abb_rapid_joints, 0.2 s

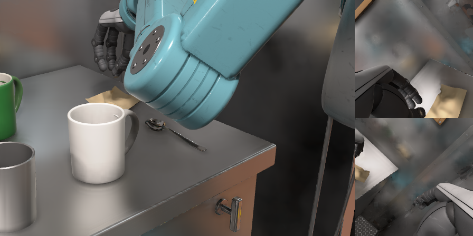R joints 20 -5 -27 130 -14 -115 18, 398 -97 216, 0 0 -100, 100 0 0, 96, tips 15 -12 123, 21 106 124, 4 106 125. L joints 25 27 -41 103 2 -63 41, 525 165 91, 25 3 -97, -96 11 -25, 8, tips 16 -36 123, 21 -58 125, 4 -60 125. Torso joints 465. Camera -209 740 400, 65 -65 -40, -70 -71 2
T_ROB_R: MoveAbsJ [20.0,-5.0,-26.8,130.4,-14.1,-114.7,18.3], vmax, fine, tool0;
T_ROB_R: g_MoveTo 96.0;
T_ROB_R: Set_thumb [15.0,-12.0,123.1];
T_ROB_R: Set_index [21.2,105.6,124.3];
T_ROB_R: Set_middle [4.0,106.3,125.3];
T_ROB_L: MoveAbsJ [25.3,27.2,-40.6,102.7,1.8,-62.6,40.5], vmax, fine, tool0;
T_ROB_L: g_MoveTo 7.9;
T_ROB_L: Set_thumb [15.6,-36.2,122.9];
T_ROB_L: Set_index [21.1,-58.0,124.8];
T_ROB_L: Set_middle [4.0,-60.4,124.7];
Set_torso [464.6];

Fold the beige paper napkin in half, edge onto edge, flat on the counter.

T_ROB_L: MoveAbsJ [23.4,20.8,-39.9,100.2,-10.4,-66.4,48.2], vmax, fine, tool0;
T_ROB_L: g_MoveTo 13.6;
T_ROB_L: Set_thumb [15.3,-32.3,124.5];
T_ROB_L: Set_index [21.1,-60.7,125.2];
T_ROB_L: Set_middle [4.0,-61.7,124.9];
